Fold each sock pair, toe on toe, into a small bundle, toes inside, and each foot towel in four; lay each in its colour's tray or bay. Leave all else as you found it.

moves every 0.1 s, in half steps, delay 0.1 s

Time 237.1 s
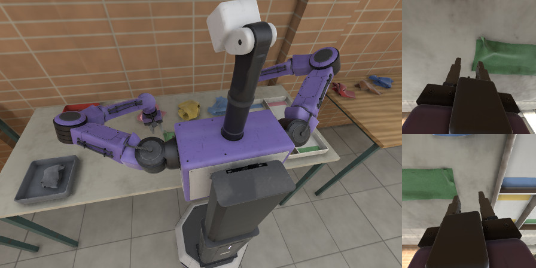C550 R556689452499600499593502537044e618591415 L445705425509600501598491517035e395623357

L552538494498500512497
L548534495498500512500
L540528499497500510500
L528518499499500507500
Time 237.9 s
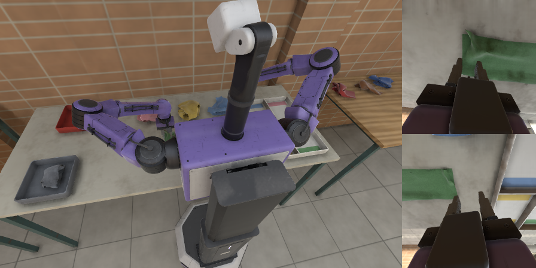C550 R556689452499600499593502537044e618591415 L456714425499600500598501517032e402622372

L502526504500500500504
L502536504
L502536504500500500497
L501532502e503520507
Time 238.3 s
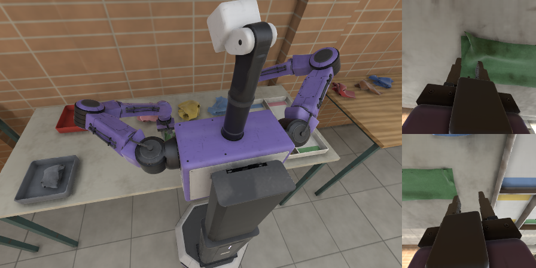C550 R556689452499600499593502537044e618591415 L456719425499600499598501517033e403624374

L501528502
L500518500
hold
hold
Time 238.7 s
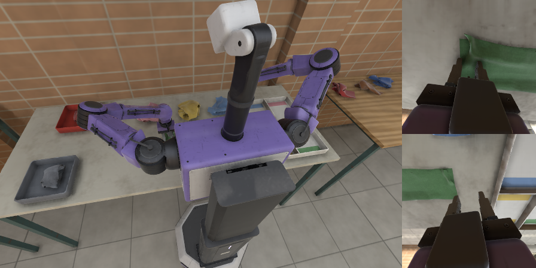C550 R556689452499600499593502537044e618592414 L456722425499600499598501517033e404626375

hold
L500500500500500500492
hold
hold
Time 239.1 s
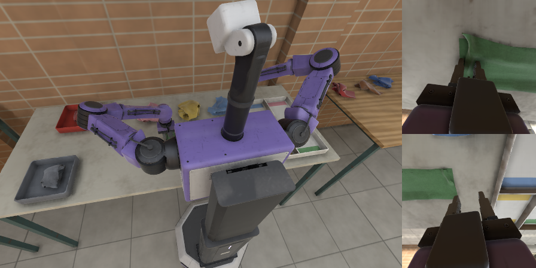C550 R556689452499600499593502537044e618592414 L457722425499600499598501517025e404626375

hold
L502500499500500500493
L503500501
L504500500500500500494
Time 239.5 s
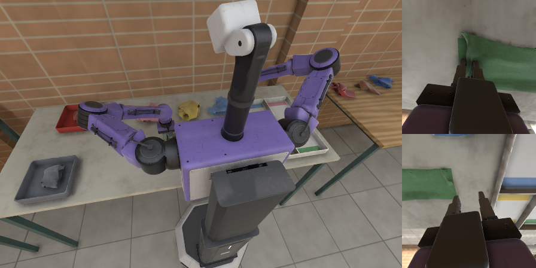C550 R556689452499600499593502537044e618592414 L457722425499600499598501517018e404626375

L505502502
L505502502500500500496
L505502502
hold
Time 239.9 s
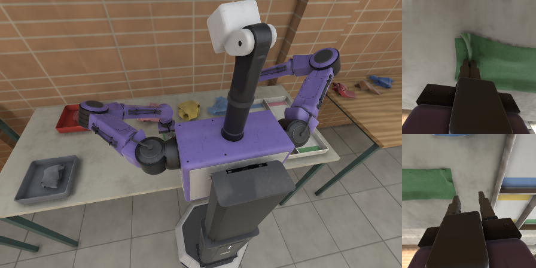C550 R556689452499600499593502537044e618592414 L457722426499600499598501517006e404626376

hold
hold
L501500502500500500495
hold
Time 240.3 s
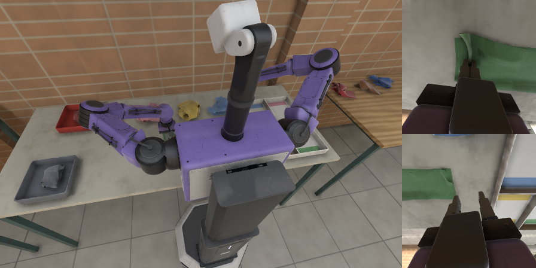C550 R556689452499600499593502537044e618592414 L458722426499600499598501517003e404626376

hold
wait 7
L507486501
L514472503
L524456505
